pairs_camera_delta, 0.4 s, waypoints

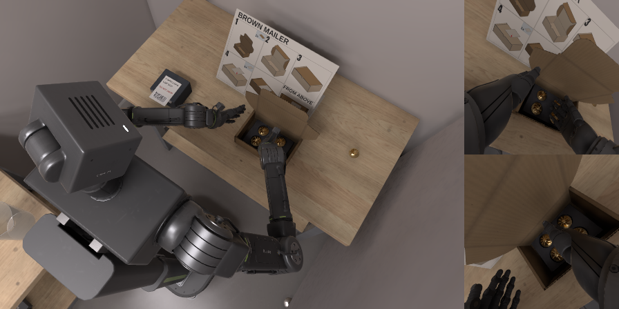R 90 -90 1178, -58 -58 57, 65 10 75, 25, tips 47 87 62, 23 120 81, 4 129 86, -15 122 82, -33 103 71. L 46 -101 1131, 83 48 28, -10 62 -78, 25, tips 47 -87 63, 22 -120 82, 4 -129 86, -15 -122 82, -33 -101 75. Base. Camera 1200, -1 -32 -95

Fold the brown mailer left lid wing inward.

R: position x=-2 y=+8 z=+22 rotation rx=+0.3 ry=-0.5 rz=+0.2 grip=-1 thumb thumb_x=-1 thumb_y=-1 thumb_z=+1 index index_x=+0 index_y=+0 index_z=+0 middle middle_x=+0 middle_y=-1 middle_z=-1 ring ring_x=+0 ring_y=+0 ring_z=+0 little little_x=+0 little_y=+0 little_z=+0 | L: position x=-48 y=-37 z=-6 rotation rx=+3.7 ry=+19.3 rz=+7.8 thumb thumb_x=+0 thumb_y=+0 thumb_z=+0 ring ring_x=+0 ring_y=+0 ring_z=-1 little little_x=-1 little_y=-2 little_z=-3 | base forward=+0 left=+0 turn_left=+0.0
